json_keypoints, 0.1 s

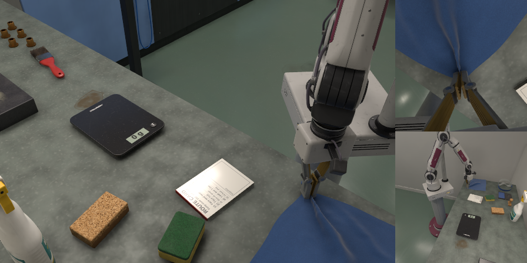R 197 362 877, 0 0 -100, 99 16 0, 2. Camera 466 876 1523, -3 -75 -67, -100 5 -1
{"arm": {"points": [196.9, 361.6, 997.4, 186.2, 360.4, 877.3, 208.1, 363.9, 877.4]}}

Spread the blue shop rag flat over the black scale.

{"arm": {"points": [196.8, 361.5, 990.6, 186.8, 359.6, 870.6, 206.5, 362.8, 870.6]}}
